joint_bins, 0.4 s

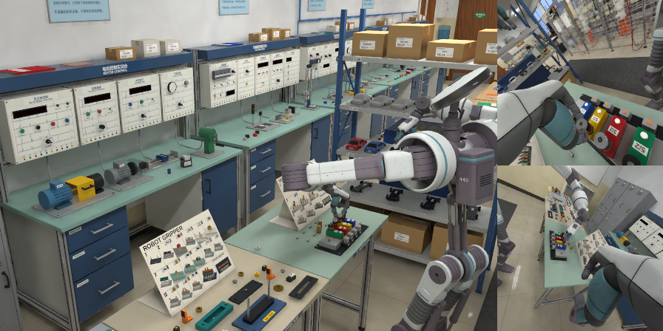R joints 108 74 -96 97 125 -72 -62, 598 -401 384, 0 0 -100, 17 99 0, 22, tips 24 29 133, 25 88 135, 9 54 92. L joints 85 52 -100 107 105 -45 -54, 535 114 115, 0 0 -100, 11 99 0, 10, tips 21 -35 153, 24 -77 155, 9 -55 87. Torso joints 558. Base. Camera -1105 1653 1169, 81 -49 -34, -52 -86 0

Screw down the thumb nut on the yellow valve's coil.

128 128 128 128 128 128 128 47 128 128 128 128 128 128 128 128 128 128 128 128 128 128 128 128 0 125 124 127 130 132 127 128 128 128 128 128 128 128
